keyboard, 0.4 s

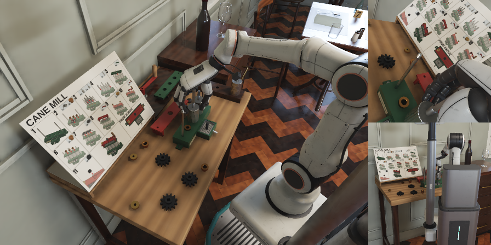R 41 676 725, -1 100 -2, -99 -1 -13, 43, tips 22 34 176, 34 99 178, 9 98 178, -14 61 79, -31 60 72. Camera 792, 0 73 69, 100 0 0

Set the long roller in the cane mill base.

> d6 r25 w20 e4 z20 thumb 0 -10 0 index 0 10 0 middle 0 10 0 ring 0 -4 9 little 0 -2 7
